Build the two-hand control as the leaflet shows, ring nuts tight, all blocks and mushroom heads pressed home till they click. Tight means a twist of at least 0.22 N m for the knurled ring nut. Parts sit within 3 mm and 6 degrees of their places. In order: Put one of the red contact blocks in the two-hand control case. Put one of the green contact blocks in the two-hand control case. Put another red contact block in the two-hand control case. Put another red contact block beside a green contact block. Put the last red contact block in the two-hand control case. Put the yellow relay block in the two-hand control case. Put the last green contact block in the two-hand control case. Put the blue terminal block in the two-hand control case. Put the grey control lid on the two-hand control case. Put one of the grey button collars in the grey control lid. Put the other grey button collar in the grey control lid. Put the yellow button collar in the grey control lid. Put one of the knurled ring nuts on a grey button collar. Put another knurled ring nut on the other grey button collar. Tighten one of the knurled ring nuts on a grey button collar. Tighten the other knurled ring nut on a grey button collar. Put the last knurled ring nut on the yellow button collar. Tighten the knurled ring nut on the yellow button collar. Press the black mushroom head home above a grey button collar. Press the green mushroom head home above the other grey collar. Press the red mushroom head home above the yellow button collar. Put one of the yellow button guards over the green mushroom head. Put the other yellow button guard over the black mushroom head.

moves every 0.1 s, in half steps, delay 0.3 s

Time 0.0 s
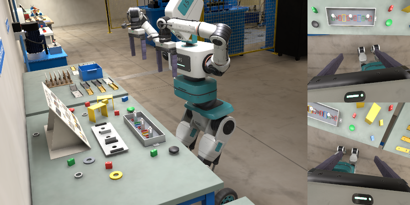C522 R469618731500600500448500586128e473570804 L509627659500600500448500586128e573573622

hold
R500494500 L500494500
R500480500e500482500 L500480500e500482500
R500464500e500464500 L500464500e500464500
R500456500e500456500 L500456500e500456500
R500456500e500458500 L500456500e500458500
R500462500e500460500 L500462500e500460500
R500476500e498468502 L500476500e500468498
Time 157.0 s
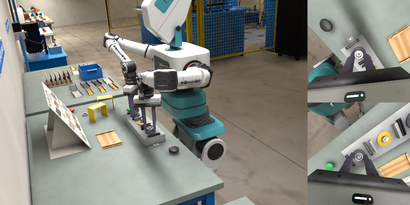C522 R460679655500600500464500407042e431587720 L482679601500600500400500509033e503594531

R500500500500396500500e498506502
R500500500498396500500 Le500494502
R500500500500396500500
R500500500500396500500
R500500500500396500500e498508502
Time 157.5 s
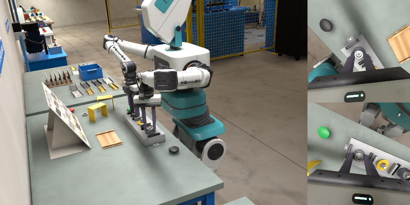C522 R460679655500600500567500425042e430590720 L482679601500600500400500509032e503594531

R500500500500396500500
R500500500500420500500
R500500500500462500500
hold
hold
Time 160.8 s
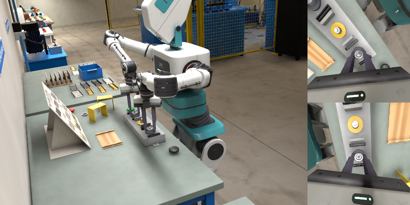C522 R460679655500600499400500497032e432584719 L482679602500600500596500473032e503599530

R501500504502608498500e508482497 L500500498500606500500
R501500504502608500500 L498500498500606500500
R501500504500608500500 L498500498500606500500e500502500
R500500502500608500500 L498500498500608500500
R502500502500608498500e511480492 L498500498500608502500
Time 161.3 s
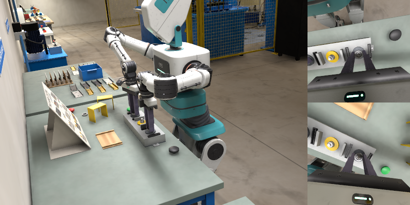C522 R460679655500600500438500579032e434579717 L482679602500600500537500407032e503601530

R502500502500608498500 L498500498500606502500
R502500502500608500500 L498500498500606500500e500500500
R502500502500600500510 L498500498500600500510
R502500500500562498508 L498500498500562502509
hold
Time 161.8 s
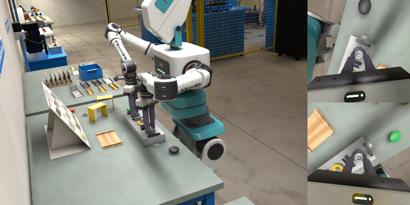C522 R460679655500600500546500589032e436574716 L482679601500600500432500427032e503603530

L500500500500502500500
R500500500
hold
hold
hold
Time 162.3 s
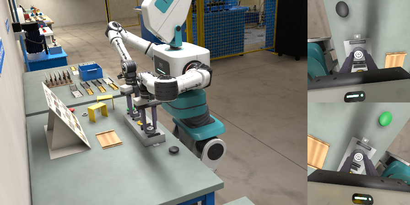C522 R460679655500600499575500566040e437572715 L482679601500600500410500457041e503603529

R500500500500454500500e498504498 L500500500500456500500
R500500500500408500500 L500500500500414500500
R500500500500394502500 L500500500500400500500
R500500500500394502500 L500500500500398500500e499494504
R500500500500392500500 L500500500500398500500
R500500500500392500500e493516505 L500500500500400500500
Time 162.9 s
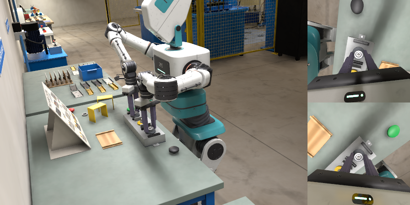C522 R460679655500600500548500588040e436574716 L482679601500600500428500430041e503602530

R500500500500392500500 L500500500500400500500
R500500500502392500500 L500502500500398500500e500494500
R498502500500394500500 L500502500500398500500
R498500500500394500500e495512505 L500500500500398500500
R502500500500392500500 L500498500500398500500
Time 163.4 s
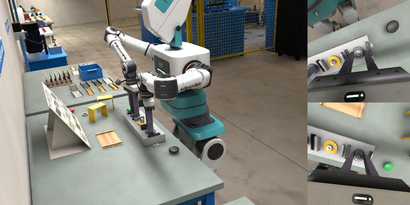C522 R460679655500600500441500581040e434579718 L482679601500600500526500404041e503601530

R502500500500392502500 L500500500500400500500e500494500
R500502500500392502500 L500500500500400500500
R500500500500392500500e497510505 L500500500500398500500
R498500500500392500500 L500500500500398500500e500492502
R500500500500392500500 L500500500500398500500
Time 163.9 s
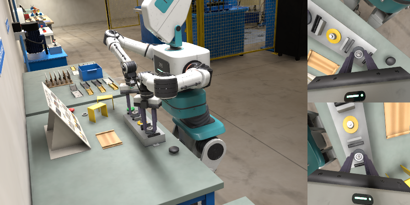C522 R460680655500600500400500491040e432583719 L482680601500600500595500468041e503600530

R500500500500394500500e496512501 L500500500500400500500
R500500500500394500500 L500500500500400500500
R500500500500392500500e496510503 L500500500500398500500
R500502500500392500500 L500502500502398500500
R500500500498392500500e498508502 L500500500502398500500e504492501
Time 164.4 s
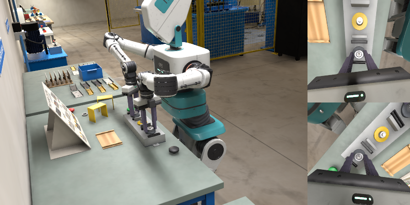C522 R460679655500600500457500410040e431587720 L482679601500600500580500560041e503599530

R500500500500392500500 L500500500500400500500
R500500500500392500500 L500500500500400500500
R500500500500392500500e498510502 L500502500500398500500e498492502
R500500500500394500500 L500500500500398500500
R500500500500394500500e498508500 L500500500502398500500
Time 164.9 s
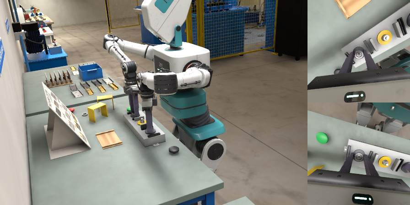C522 R460680655500600500556500417040e430590720 L482680601500600500495500600041e503597531

R500500500500392500500 L500500500502398500500
R500500500500400500500e499506504 L500500500500400500500
R500502500500438500500 L500500502500400500500
R500500500500478500500 L500500502500406500500e500490500
L500500500500442500500
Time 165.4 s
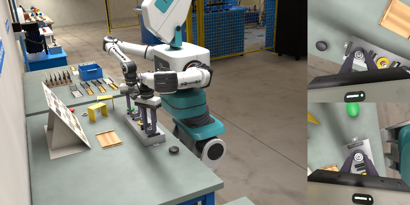C522 R460680655500600500600500495040e429593721 L482680601500600500420500560041e503596531

L500500500500480500500
hold
R500500500500502500481 L500500500500500500481
hold
hold
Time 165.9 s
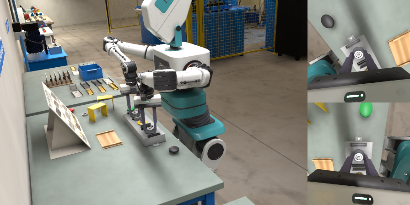C522 R460680655500600500597500523040e429593721 L482680601500600500400500499041e503594532

hold
hold
hold
hold
hold
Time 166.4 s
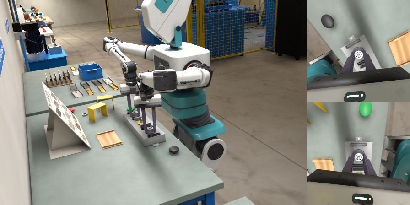C522 R460680655500600500598500522031e429593721 L482680601500600500400500499032e503594532

R500500500500544500500 L500500500500544500500
R500500500500590500500 L500500500500588500500
R500500500500606500500e502490500 L500500500500600500500e502504498
R500500500500608500500 L500500500500602500500
R498500500500608500500e504488497 L500500498500602500500
R498500500500608500500 L500500498500602500500
R498500500500608500500 L500500498500602500500
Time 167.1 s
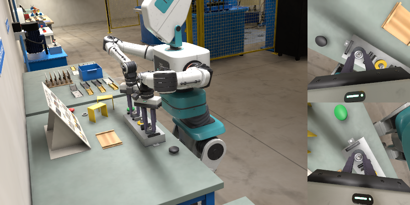C522 R460680655500600500591500459031e429592720 L482680601500600500418500557032e503596531

R498500500500608500500e504488501 L500500498500602500500e500500500
R498500500500608500500 L500500498500602500500
R498500500500608500500 L500500498500602500500
R498500502500608500500e504488499 L500498498500602500500
R498500502500608500500 L500498498500600502500
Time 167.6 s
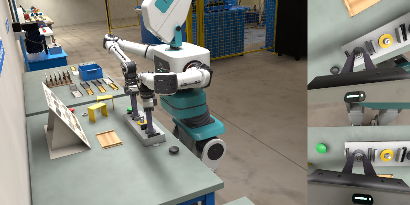C522 R461680655500600500511500401031e430589720 L482680602500600500502500600032e503597531

R498500502500606500500 L500498498500600502500
R498500502500606500500e506486497 L500498498498602500500e500498500
R498500502500608500500 L500498498498602500500
R498500502500608500500 L500498498498602500500
R498500502502608500500e506486497 L500498498498602500500
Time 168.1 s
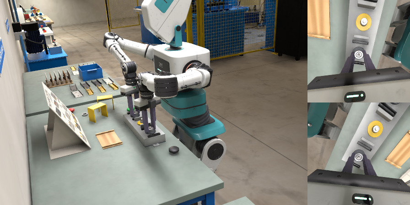C522 R460680655500600500427500431031e431587719 L482680602500600501578500563032e503599530

R498500502502608500500 L500498498498602502500e502502498
R498500502502608500500 L500498498500602502500
R501500504500608500500 L500498498500602500500e500498502
R500500502500608500500e507484495 L500498498498602500500
R500500502502606498500 L500498498498602502500
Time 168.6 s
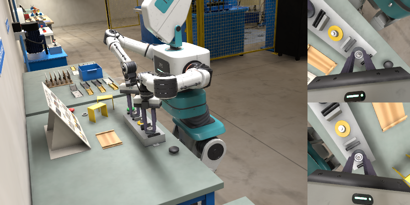C522 R460680655500600500407500537031e432583718 L482680602500600500592500461032e503600530

R500500502500606498500e507484495 L500498498500602502500
R500500502500608500500 L500498498500600500500
R500502502500608500500 L500498498500600500500
R500500502500608500500e509482494 L500498498500602500500
R500500502500608500500 L500498498500602500500e502498500
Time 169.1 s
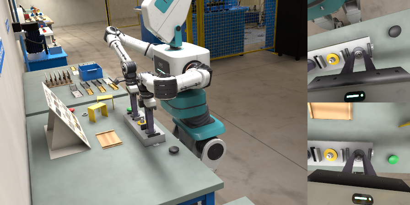C522 R460680655500600500484500599031e434579717 L482680602500600500519500402032e503601530

R500500502500600500500 L500498498500602500500
R500500500500562500500 L500498498500602500500
R500500500500520500510 L500498498500594500510
R500500500500502500509 L500498498500558500508
L500498498500520500500
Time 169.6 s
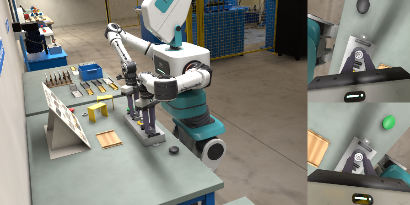C522 R460680655500600500572500569031e436574715 L482680601500600500430500429032e503602530

L500498500
hold
hold
R500500500
hold
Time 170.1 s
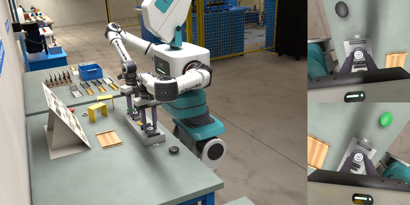C522 R460680655500600500574500567040e436574715 L482680601500600500409500458040e503603529

hold
R500500500500454500500e498504502 L500500500500456500500e498490502
R500500500500408500500 L500500500500414500500
R500500500500394500500 L500500500500400500500
R500500500500394500500e491518508 L500500500500398500500
R500500500500392500500 L500500500500398500500
R500500500500392500500 L500500500500398500500e499492504
R500500500500392500500e495514505 L500500500500398500500
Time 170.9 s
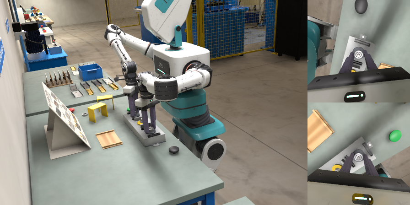C522 R460680655500600500528500596040e435577716 L482680601500600500442500419040e503602530

R500500500500392500500 L500500500500398500500
R500500500500392500500 L500500500500398500500
R500500500500392502500e496510501 L500500500500400500500
R500500500500392502500 L500500500500400500500
R500498500500392500500 L500500500500398500500e500490500
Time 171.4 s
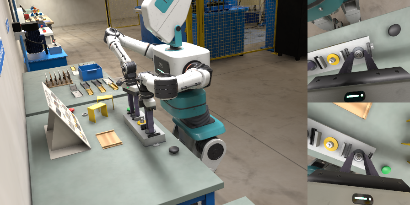C522 R460680655500600499432501573040e433581718 L482680601500600500535500406040e503601530

R500500500500394500500 L500500500500398500500
R500500500500394500500e496510501 L500500500500398500500
R500500500500392500500 L500500500500398500500
R500500500500392502500 L500500500500398500500e500492500
R500500500500392502500 L500500500500398498500
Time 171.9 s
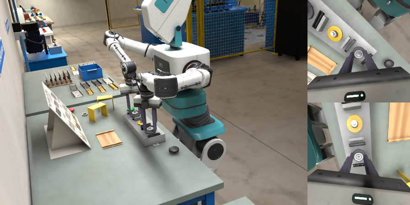C522 R460680655500600499402500479040e431585719 L482680601500600500597500477040e503600530

R500500500500392500500e498508502 L500500500502400498500
R500500500500392500500 L500500500502400500500
R500500500500392500500 L500500500500398500500e500490502
R500500500500392500500 L500500500500398500500
R498500500500394500500e498504502 L500500500500398500500
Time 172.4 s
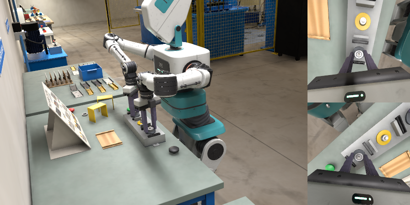C522 R460680655500600500468500405040e430588720 L482680601500600500574500567040e503599530

R500500500500392500500 L500500500500398500500
R500498500500392500500 L500500500500398500500
R500500500500392500500e499510504 L500500500500398500500e498492500
R500500500500392500500 L500500500500400500500
R502500500500392500500e498504502 L500500500500400500500
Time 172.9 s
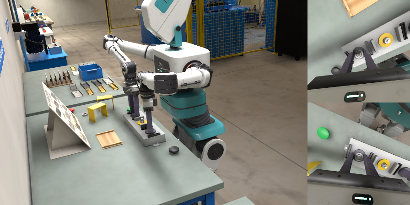C522 R460680655500600500565500424040e430591720 L482680601500600500485500599040e503597531

R500500500500400500500 L500500500502398500500
R500500500500438500500 L500500500502398500500e503490504
L500500500500406500500
L500498500500442500500
L500500502500480500500
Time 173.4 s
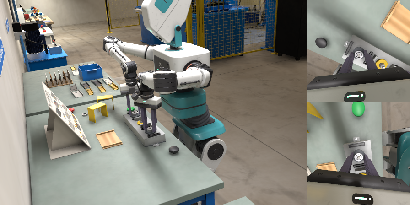C522 R460680655500600500599500516040e429593721 L482680601500600500410500543040e503596531

hold
R498500500500500500481 L500500500500500500481
hold
R500500500
hold
